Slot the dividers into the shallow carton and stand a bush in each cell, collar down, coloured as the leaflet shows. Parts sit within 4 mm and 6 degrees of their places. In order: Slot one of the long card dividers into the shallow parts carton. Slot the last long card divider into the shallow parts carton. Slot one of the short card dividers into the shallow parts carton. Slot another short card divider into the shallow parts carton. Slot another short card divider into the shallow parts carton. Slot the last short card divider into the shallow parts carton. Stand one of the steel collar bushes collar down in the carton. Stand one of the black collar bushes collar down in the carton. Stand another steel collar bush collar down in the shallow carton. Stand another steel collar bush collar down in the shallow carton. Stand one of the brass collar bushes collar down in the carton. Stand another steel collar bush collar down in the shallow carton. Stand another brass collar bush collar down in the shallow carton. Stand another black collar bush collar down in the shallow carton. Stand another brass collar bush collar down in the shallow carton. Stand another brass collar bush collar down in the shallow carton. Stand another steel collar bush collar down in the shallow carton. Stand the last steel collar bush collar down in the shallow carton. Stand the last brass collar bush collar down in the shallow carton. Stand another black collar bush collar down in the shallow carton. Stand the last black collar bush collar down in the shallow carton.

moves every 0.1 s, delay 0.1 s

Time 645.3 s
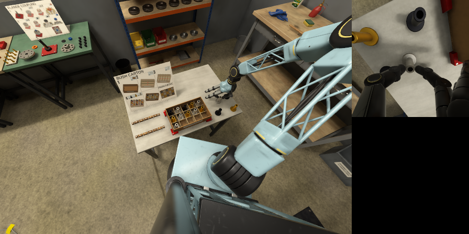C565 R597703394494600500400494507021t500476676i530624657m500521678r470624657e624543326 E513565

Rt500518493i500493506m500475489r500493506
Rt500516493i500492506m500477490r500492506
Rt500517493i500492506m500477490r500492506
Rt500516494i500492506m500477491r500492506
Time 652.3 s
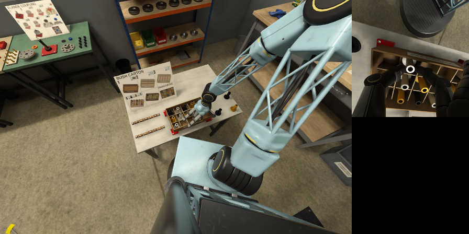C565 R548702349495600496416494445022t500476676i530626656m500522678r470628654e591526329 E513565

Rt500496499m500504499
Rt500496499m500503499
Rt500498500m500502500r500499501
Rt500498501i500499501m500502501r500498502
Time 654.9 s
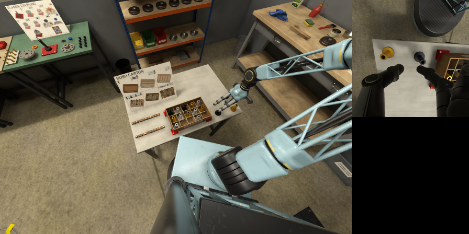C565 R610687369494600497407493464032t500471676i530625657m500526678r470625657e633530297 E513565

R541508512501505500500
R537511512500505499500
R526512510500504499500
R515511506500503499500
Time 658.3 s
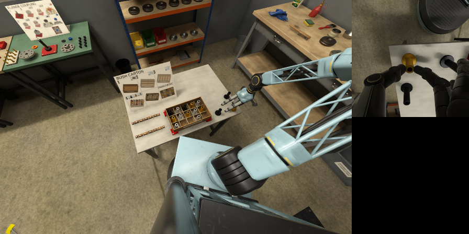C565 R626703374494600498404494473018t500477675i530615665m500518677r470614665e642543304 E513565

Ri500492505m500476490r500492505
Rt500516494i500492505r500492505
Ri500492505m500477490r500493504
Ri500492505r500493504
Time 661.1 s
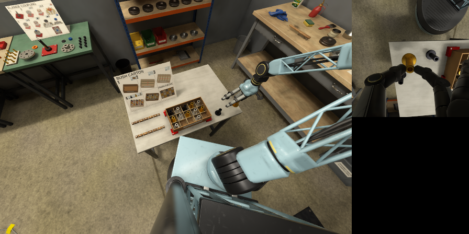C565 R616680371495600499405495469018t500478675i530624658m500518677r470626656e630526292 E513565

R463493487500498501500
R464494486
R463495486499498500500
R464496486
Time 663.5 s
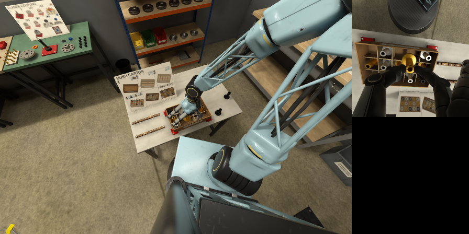C565 R520680340495600498410495456018t500478675i530624658m500519677r470626656e577513314 E513565

R497525498e497518531
R499516499500499501500e494510516
R499507499e495504506
R501503500e497501501
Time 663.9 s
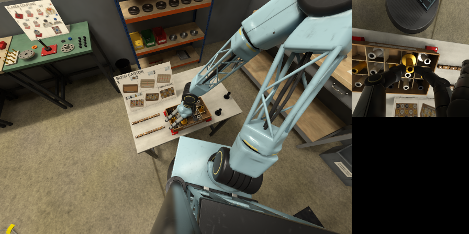C565 R519689339495600497411494456018t500478675i530624658m500519677r470626656e575519324 E513565

hold
hold
hold
R501499498
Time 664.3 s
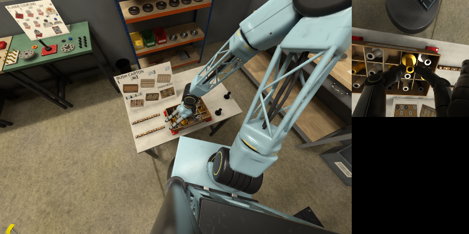C565 R519690339494600497411494456018t500478675i530624658m500519677r470626656e574519324 E513565

R502500495
R502501496
R501503499
R501508500
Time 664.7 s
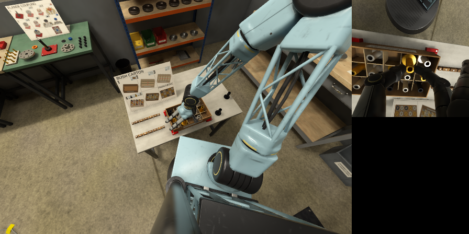C565 R519690338494600497411494456018t500478675i530624658m500519677r470626656e573518324 E513565

R501513499
R500516499
R499516500
R499514500
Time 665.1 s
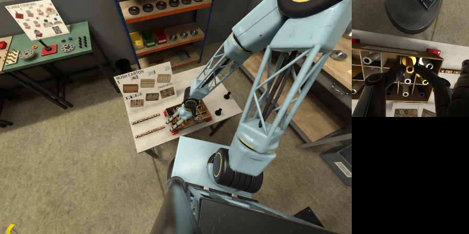C565 R519697338494600497411494456018t500478675i530624658m500519677r470626656e568522329 E513565

R500512499
R500507499
R501503500
hold
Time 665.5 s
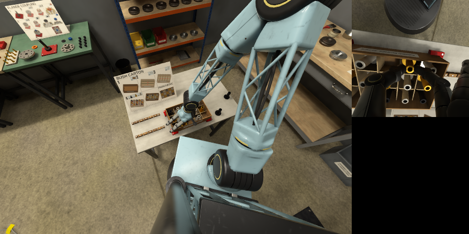C565 R519701338494600497411494456018t500478675i530624658m500519677r470626656e563524332 E513565

hold
hold
R500500500t500508498i500501499m500488496r500501499
Rt500500501i500499500m500499500r500501500
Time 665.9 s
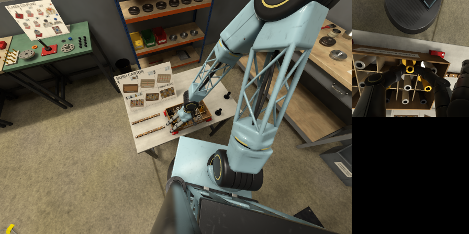C565 R519702338494600497411494456018t500477675i530624657m500519677r470626656e562524332 E513565

R500500501t500499500i500499500m500501500
Ri500500501
Rt500499499m500500499
Rm500500499
Rt500496499m500503499
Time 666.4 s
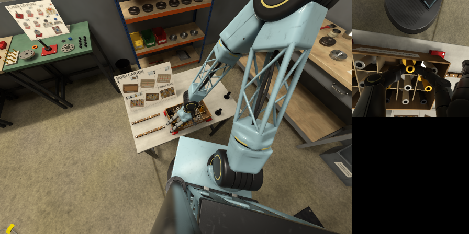C565 R519702338494600497411494456023t500475676i530624658m500521677r470626656e562524332 E513565

Rt500496500m500504500
Rt500497500m500503500
Ri500501500r500499501
Rm500502501
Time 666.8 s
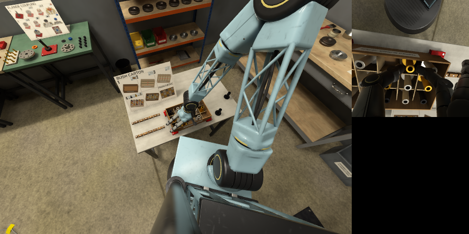C565 R519702338494600497411494456029t500472675i530624657m500524677r470626656e562524332 E513565

hold
Rr500499501
Ri500502498
Rm500501500
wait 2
R500489500
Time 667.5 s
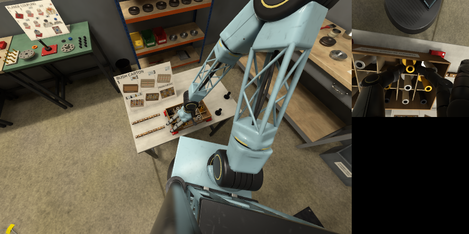C565 R519702338494600497411494456031t500472675i530623659m500526678r470625657e562524332 E513565

R501478501
R509471505e530484475
R518472511e529483471
R526480518499499500500e529489477
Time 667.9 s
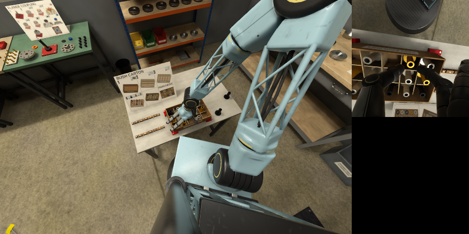C565 R522692340495600498411494456031t500472675i530623659m500526678r470625657e573517322 E513565

R532489522
R535494524500499500500
R535495525500499500500
R536496524500499500500
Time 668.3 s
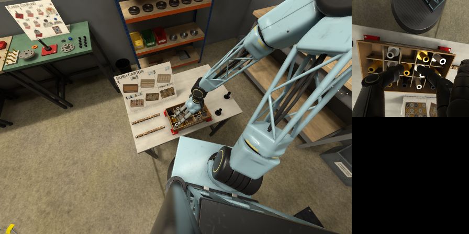C565 R535687349494600497411494454031t500472675i530623659m500526678r470625657e587517317 E513565

R536497524
R536497524
R536497524
R536498525500499499500
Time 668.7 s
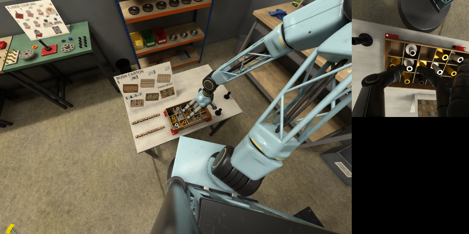C565 R551686359494600497412493453031t500472675i530623659m500526678r470625657e600520315 E513565

R536499526
R537499526
R538499526
R539499526501499500500
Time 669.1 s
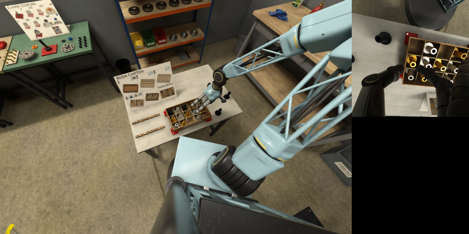C565 R567685370494600497412493452031t500472675i530623659m500526678r470625657e612525313 E513565

R539500527
R538500526
R536500524500500499500
R535502524500499499500e521516502
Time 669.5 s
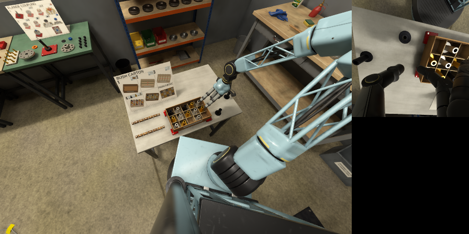C565 R583685381494600497413493451031t500472675i530623659m500526678r470625657e621531313 E513565

R536503526
R536504526
R536504524
R535505523501499499500
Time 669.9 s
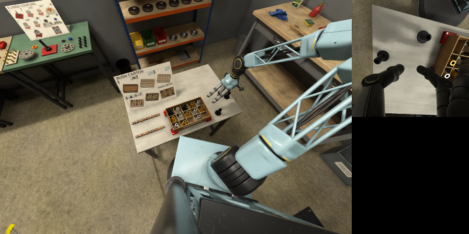C565 R599686392494600496413493451031t500472675i530623659m500526678r470625657e630539314 E513565

R535506524
R534508524501499500500
R532510523500499500500
R524511516500499499500
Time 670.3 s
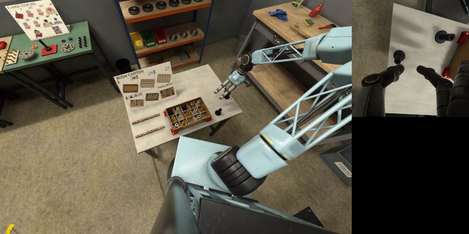C565 R614689402494600496414493449031t500472675i530623659m500526678r470625657e638548317 E513565

R513509510
R504505505
R501502501
R500500500
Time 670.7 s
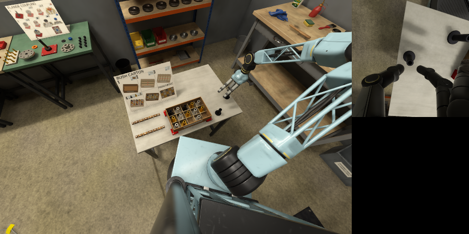C565 R619692406495600496414493449031t500472675i530623659m500526678r470625657e639551319 E513565

hold
hold
hold
R499506500t500495500m500504500
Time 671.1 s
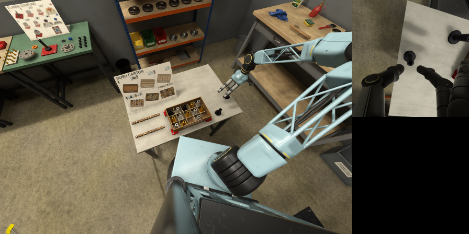C565 R619692406495600497414494449031t500472675i530623659m500526678r470625657e638550319 E513565

R497513500
R496520500500499501500
R497521500
R499517499
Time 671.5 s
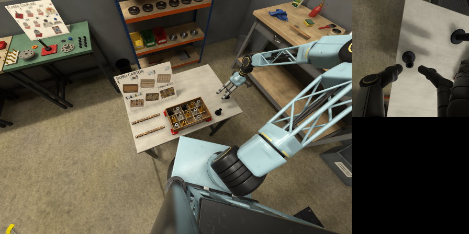C565 R618700406494600496415493448039t500468675i530623659m500530678r470625657e639555323 E513565

R499510499
R499505499
R500503500
hold
